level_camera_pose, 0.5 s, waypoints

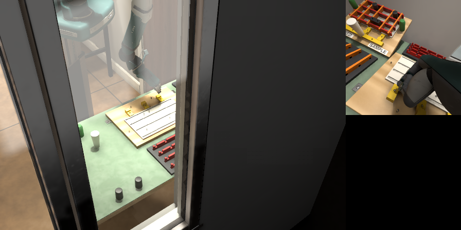R -57 1193 1546, 30 92 24, 62 0 -78, 0, tips 21 44 81, 17 48 125, 6 44 74. Base. Camera 1257, 1 66 75, 100 -1 0
R486798637530592524562500422000t500500500i500500500m500500500 B500500500

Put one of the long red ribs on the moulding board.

R475799633503599510581503442000t500500499
